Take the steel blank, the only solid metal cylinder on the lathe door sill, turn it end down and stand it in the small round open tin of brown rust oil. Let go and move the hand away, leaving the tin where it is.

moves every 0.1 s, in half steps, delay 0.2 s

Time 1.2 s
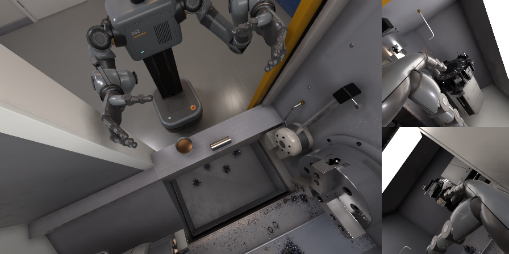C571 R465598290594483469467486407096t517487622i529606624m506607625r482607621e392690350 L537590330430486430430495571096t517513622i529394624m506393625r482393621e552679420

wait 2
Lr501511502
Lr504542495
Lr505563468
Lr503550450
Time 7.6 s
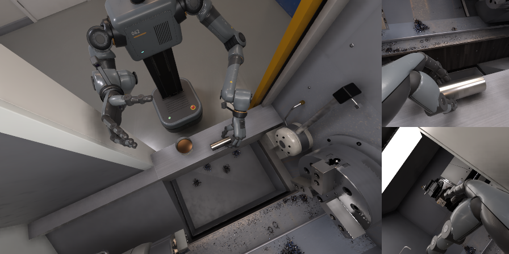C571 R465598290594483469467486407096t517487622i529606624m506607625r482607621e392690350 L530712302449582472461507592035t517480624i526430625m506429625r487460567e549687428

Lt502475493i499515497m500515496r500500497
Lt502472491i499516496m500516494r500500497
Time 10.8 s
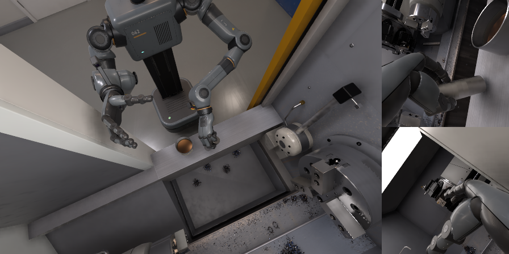C571 R465598290594483469467486407096t517487622i529606624m506607625r482607621e392690350 L512698298550577460536524590031t517478623i526431625m506430625r487458557e551672411

L477490503501524473500
L476478504503524475500
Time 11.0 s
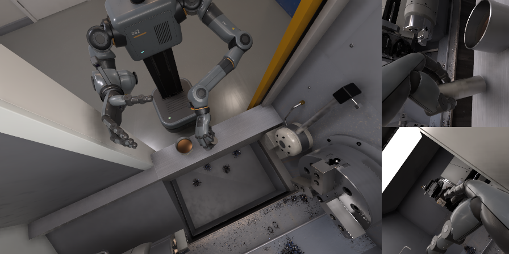C571 R465598290594483469467486407096t517487622i529606624m506607625r482607621e392690350 L509698298555570454548518586031t517478624i525431625m506430625r487458557e552670410

L473466504501526476500
L465448504500528480500
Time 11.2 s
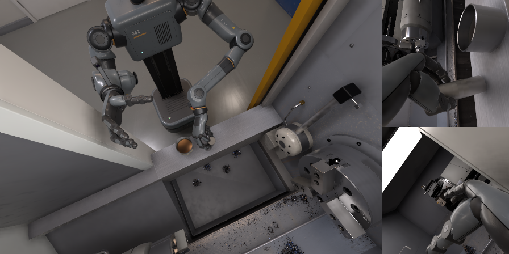C571 R465598290594483469467486407096t517487622i529606624m506607625r482607621e392690350 L508697298557566451555513582031t518478624i525431625m506431625r487458557e552668409

L453428507500528489500
L438416506500522494500
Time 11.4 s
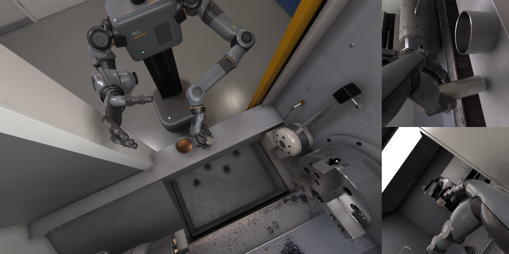C571 R465598290594483469467486407096t517487622i529606624m506607625r482607621e392690350 L505693298557562446564508576031t518478624i526431625m506431625r487458557e553664408

L425422504500514497500
L419448502500508500500e470478453
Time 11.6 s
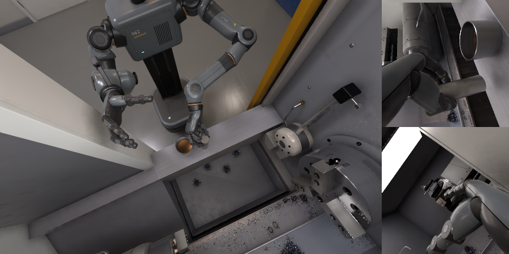C571 R465598290594483469467486407096t517487622i529606624m506607625r482607621e392690350 L500685298554560440572505570031t518478624i526431625m506431625r487458557e553660406

L422482499e465494456
L436506499e465508465
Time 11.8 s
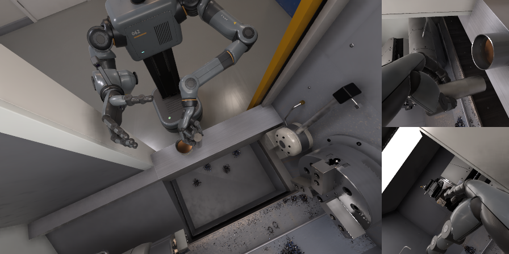C571 R465598290594483469467486407096t517487622i529606624m506607625r482607621e392690350 L489677298551559438575504566031t518478624i526431625m506431625r487458557e550657401

L453512502e472510475
L473508501
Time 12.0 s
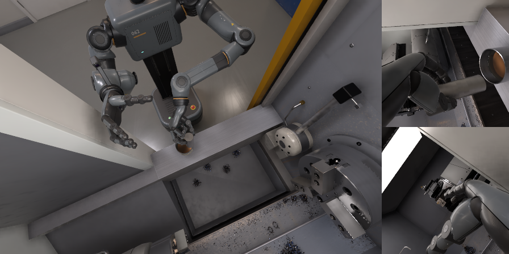C571 R464598290594483469467486407096t517487622i529606624m506607625r482607621e392690350 L483678298551560438575504566031t518478624i526431625m506431625r487458557e546658397

L487500504
hold
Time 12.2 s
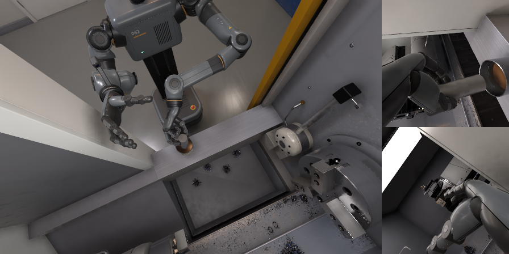C571 R464598290594483469467486407096t517487622i529606624m506607625r482607621e392690350 L479680298551560438575504566031t518478624i526431625m506431625r487458557e544659395

hold
hold
